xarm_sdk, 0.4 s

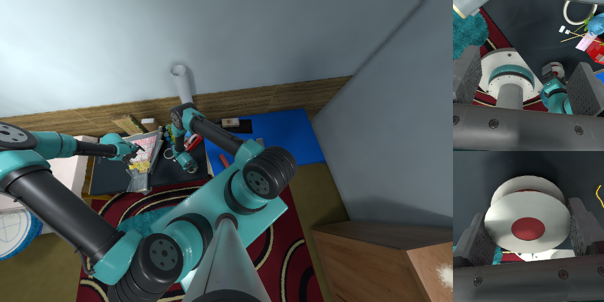R 420 -7 23, 0 0 -100, -26 -97 0, 77. L 593 216 299, 1 0 -100, 35 -94 0, 94. Camera 14 -34 1165, 29 -22 -93, -61 -79 0
right.set_servo_cartesian([420.3, -7.1, 22.6, 179.9, 0.2, -15.1])
right.set_gripper_position(697)
left.set_servo_cartesian([592.8, 215.7, 299.3, 179.7, -0.4, 20.3])
left.set_gripper_position(850)

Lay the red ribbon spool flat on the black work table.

right.set_servo_cartesian([420.4, -7.0, 15.0, 179.9, 0.2, -15.1])
right.set_gripper_position(675)
left.set_servo_cartesian([592.8, 215.7, 299.2, 179.7, -0.4, 20.3])
